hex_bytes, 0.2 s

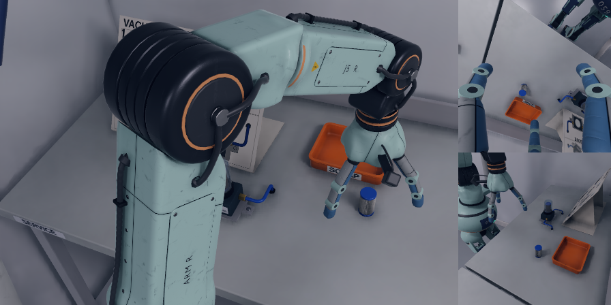R 164 674 577, 0 100 0, -90 0 43, 142, tips 0 -82 147, 71 41 147, -71 41 147. Base. Camera 917, -7 70 71, 100 10 0

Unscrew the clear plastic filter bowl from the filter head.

7E18CE80C8008009C713F8008998007807B48008807B3800800800800
